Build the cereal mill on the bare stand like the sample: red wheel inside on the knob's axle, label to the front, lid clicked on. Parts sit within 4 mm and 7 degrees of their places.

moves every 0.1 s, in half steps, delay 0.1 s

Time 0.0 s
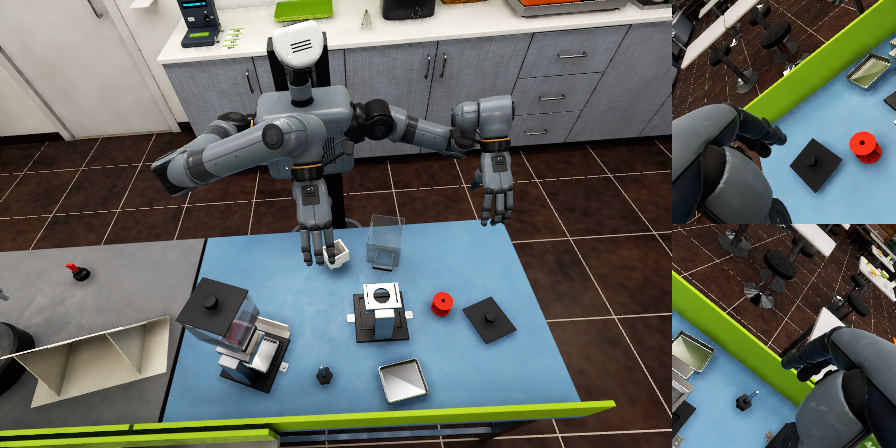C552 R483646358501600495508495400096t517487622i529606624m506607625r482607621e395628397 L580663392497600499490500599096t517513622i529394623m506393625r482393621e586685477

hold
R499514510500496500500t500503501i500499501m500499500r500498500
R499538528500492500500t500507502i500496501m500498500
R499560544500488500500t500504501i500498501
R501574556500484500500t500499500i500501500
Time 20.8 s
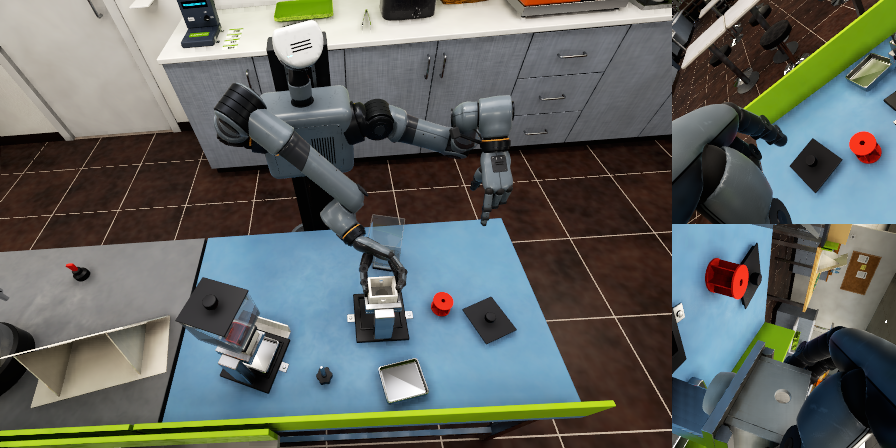C552 R513698353506546411600498506065t516508624i527589625m506590624r484587621e437603416 L580664392497600499490501599067t517512622i529400625m506456575r487460568e586685479

Rt500499500i500501500m500501500r500502500 L510568463498500520500t500490501i499511500
Rt500499500i500502500m500502500r500503500 L513580454497500525500t500489500i499510500
R498500500t501498500i500502500m500502500r500503500 L510586448497500525500t500490500i499511500
R498496502t501493500i501506500m500505500r499507500 L505588445499500524500t500490500i499511500
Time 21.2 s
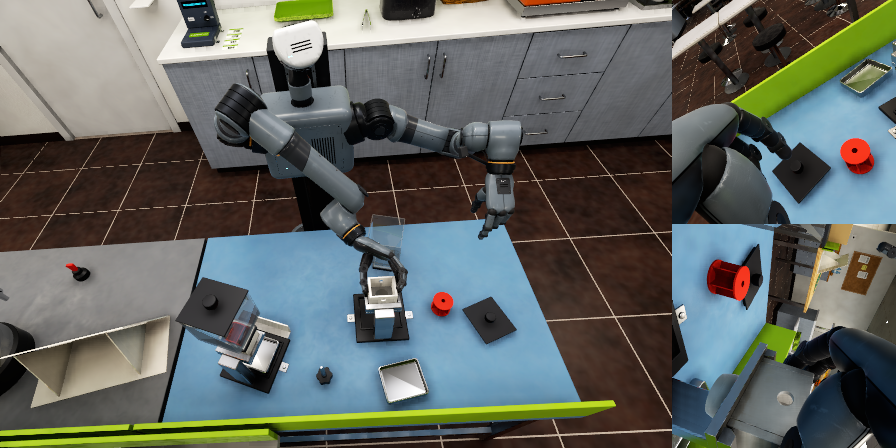C552 R513699354506546411600498506069t515506624i528591625m506592624r484589621e437603416 L582680383480598499490499599045t517497624i527415625m506456575r487460567e583691480

R500484514t501490500i501508500m500506500r499509500 L501590443497500525500t500490500i499511500
R499472526 L499590442497500525500t500491500i499512500
R498458532i500501500 L499588444497500525500t500492500i499513500
R492446533502504500500 L502584447497500525500t500492500i500507500
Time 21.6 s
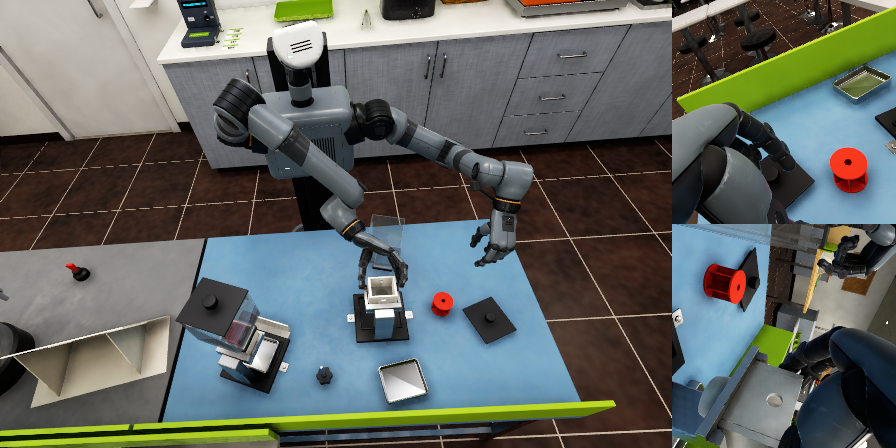C552 R513695358506546411600498506086t516496624i528600625m506598624r483598621e436598421 L582700370462593498490498600026t517486624i526430625m506456575r487460567e579698475

R483432522509512493500e480448553 L504586449497500525500t500491499i500506499
R471426512513518488500i500499499e468450550 L502586451497500525500t500489499
R457436507514522486500e443462527 L495580458496498521500i500502500
R440454507514524486500e431472514 L490566467497498512500t500496499i499507498m500500499r500500499
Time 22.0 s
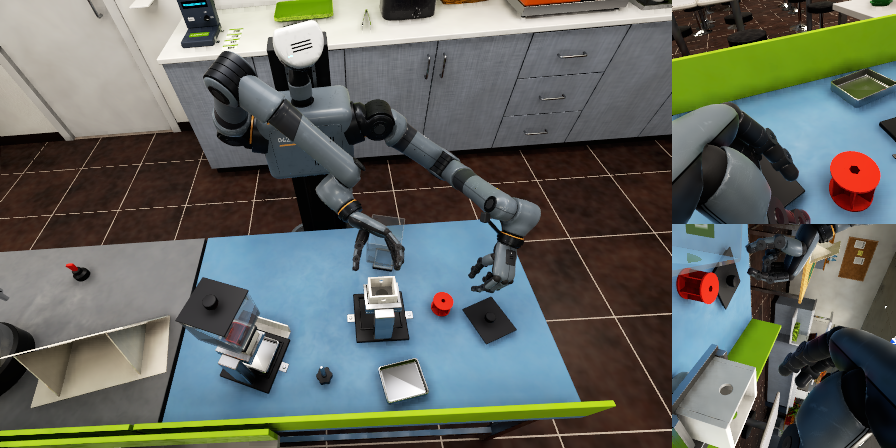C552 R509682362502551414600493498086t516496624i528598625m506598624r483598621e432590429 L583716361447585497491498600013t517476623i525437625m506456575r487460567e576702469

R425468511516524486500i500501500e418480506 L485548480499500506500t500501500i500501500m500501500r500501500
R413476515518526486500e408488503 L487530492t500498500m500500501r500500501
R407484517518528486500e399498498 L492514497m500500501r500500501
R405488516518528486500e397504500 Lt500496501
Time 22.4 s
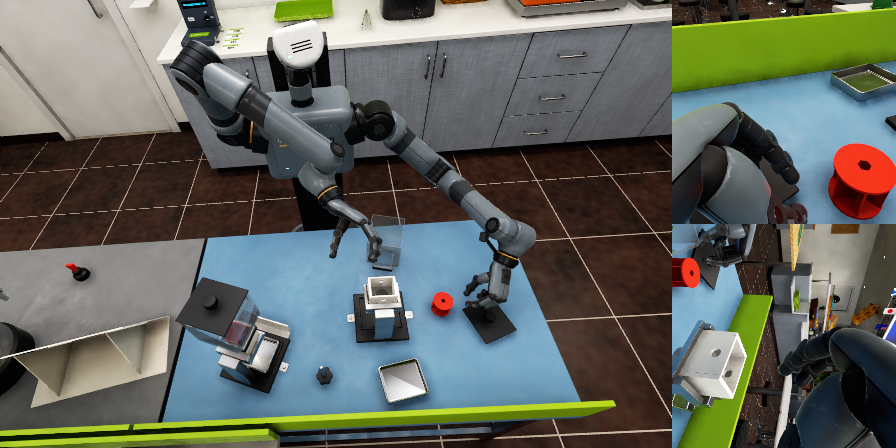C552 R494674365493561421596484479086t516496624i528598625m506598624r483598621e414585430 L580728356441581496491498600008t517473623i525440624m506457575r487460567e572705465

R403496516518528484500e400508510 Lt500497500i500504499m500500499r500500499
R403500516518528484500e396520509 Lt501488497i499513496m500500497r500500497
R409500515516526486500e401526514 Lt500498500i500501500m500500499r500500499
R419500512515522488500e411530515 Lt499502501i500495502m500500501r500500501
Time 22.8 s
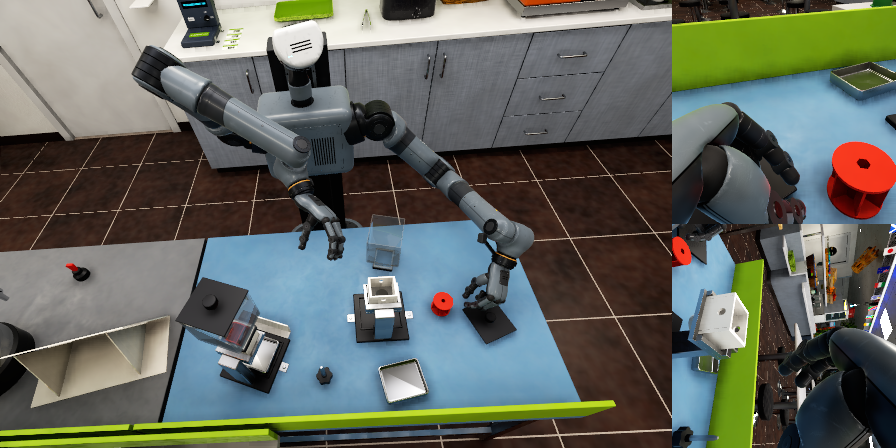C552 R472672370486573434586476455086t516496624i528598625m506598624r483598621e386589433 L580728356442581496491498600000t518464622i524447623m506456574r487460565e572706465

R441498509511518493500e429532511
R460498505507512495500e453524508 L500500500i500496501
R480500502504506498500
hold
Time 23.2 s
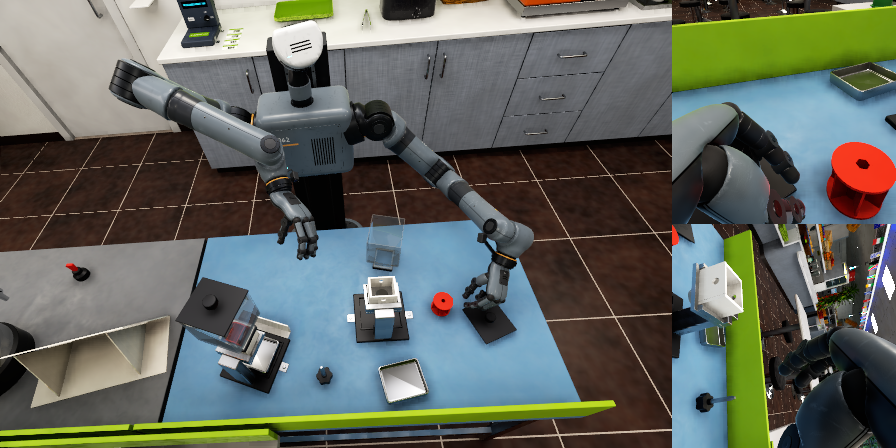C552 R460672371484579441579474444086t516496624i528598625m506598624r483598621e374594435 L580728356442581496491498600004t517469624i525439625m506456575r487460567e572706465

hold
hold
L482508500
L466516500
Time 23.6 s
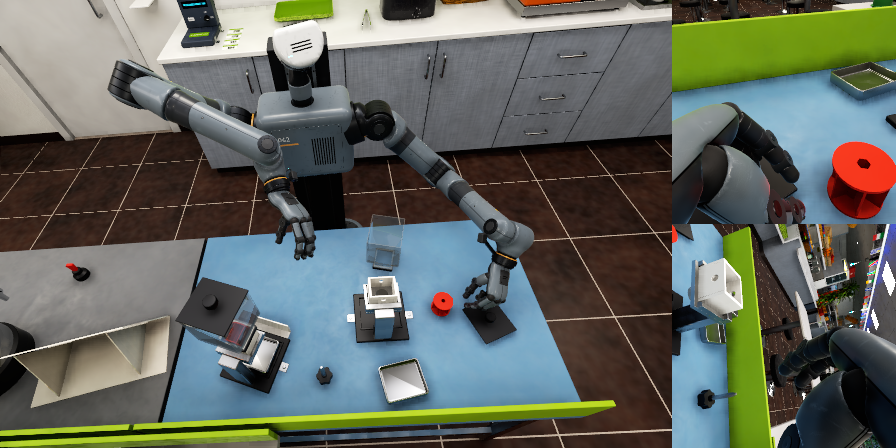C552 R460672372483579441579474444086t516496624i528598625m506598624r483598621e374594435 L580728356442581496491498600005t517469624i525439625m506456575r487460567e572706465

L462522501
L464522500
L470516500
L478510501
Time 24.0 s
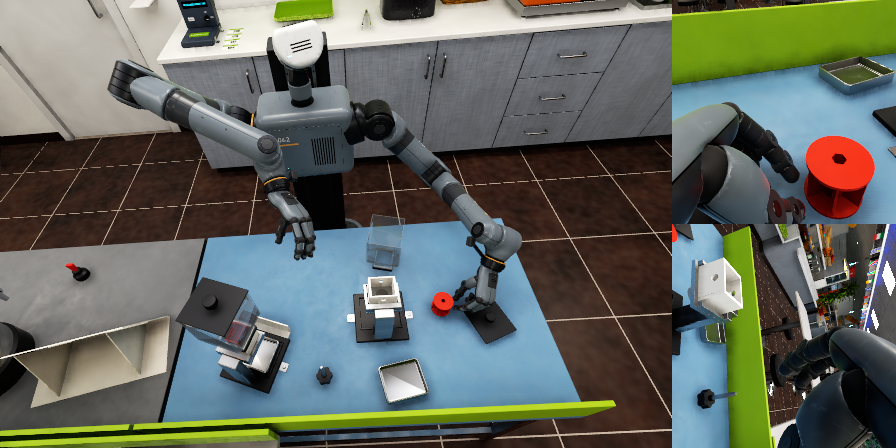C552 R460672372483579441579475444086t516496624i528598625m506598624r483598621e374594435 L572733356442581496491498600005t517469624i525439625m506456575r487460567e569709468

L488506501
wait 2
L500500500
Lt508494501i500505500
Lt508494500i499511496
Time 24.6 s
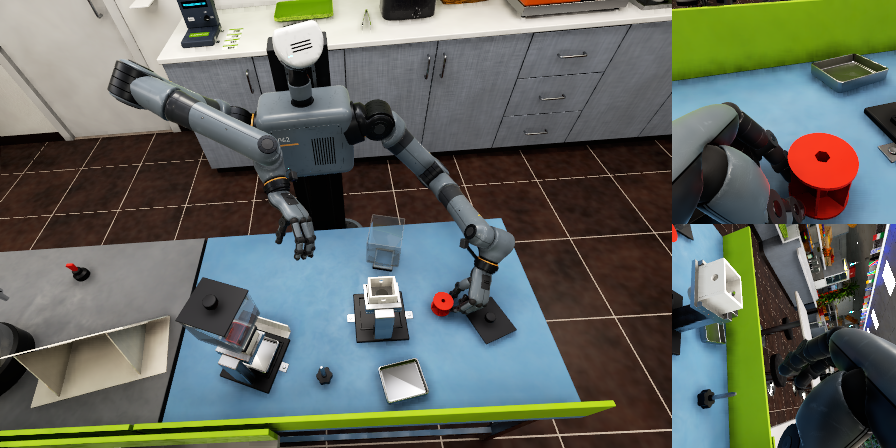C552 R460672372483579441579475444086t516496624i528598625m506598624r483598621e374594435 L569734356442581496491498600005t517469624i525439625m506456575r487460567e568710468

Li499511496
Li499509496
Lt501498500i499510495
Lt501496500i499510495
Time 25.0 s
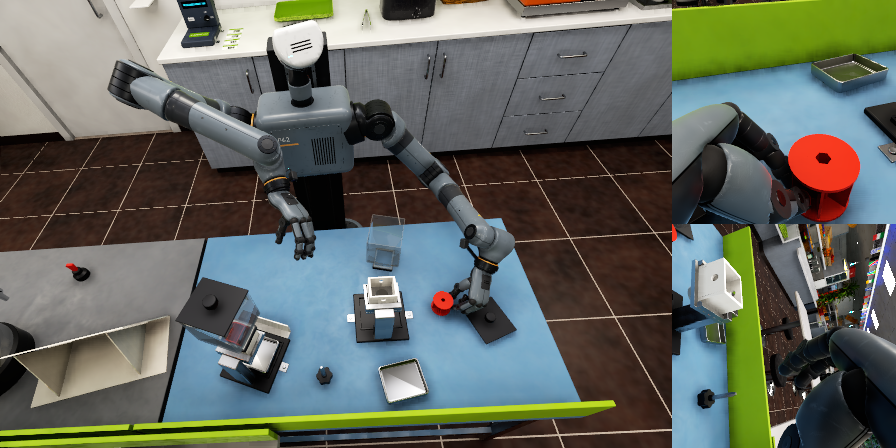C552 R460672372483579441579475444086t516496624i528598625m506598624r483598621e374594435 L569734356442581496491498600000t524465624i524449622m506456575r487460567e568710468

Lt501494499i499510495
Lt501491498i499510495
Lt501488496i499510494
hold
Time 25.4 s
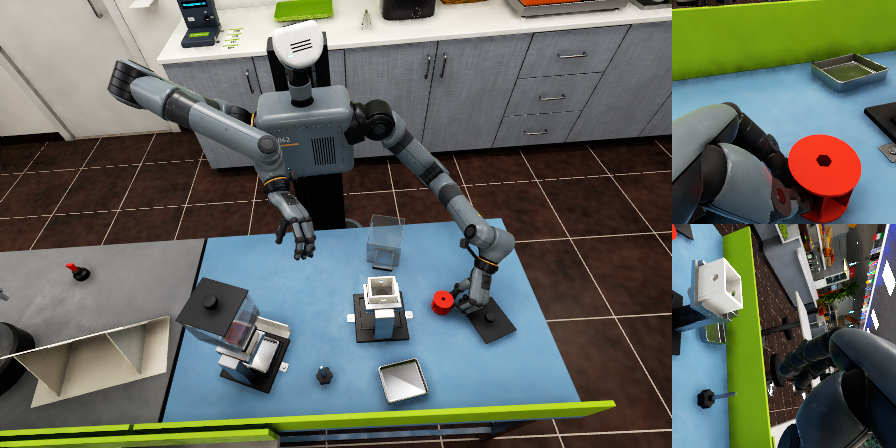C552 R460672372483579441579474444086t516496624i528598625m506598624r483598621e374594435 L569734356442581496491498600000t524465625i524452621m506456575r487460567e568710468

hold
hold
hold
L500492500
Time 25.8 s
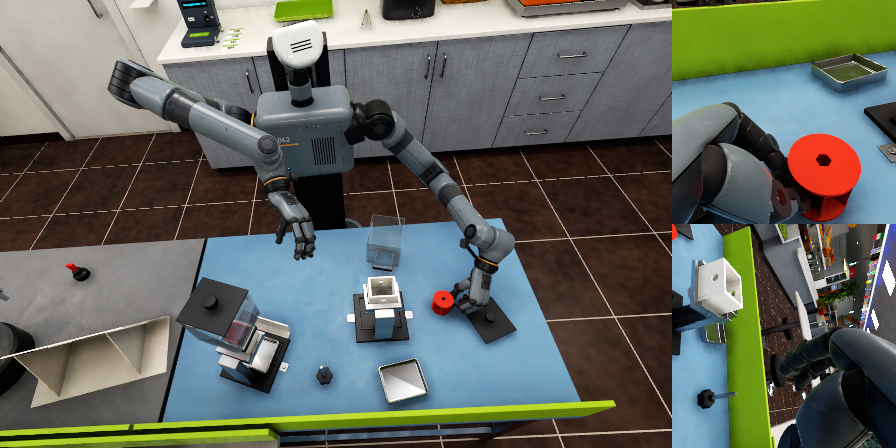C552 R460672372483579441579474444086t516496624i528598625m506598624r483598621e374594435 L569734356442581496491498600000t524465625i524451620m506456575r487460567e568710468

L500482502
L498474502
L498472502
L500474502
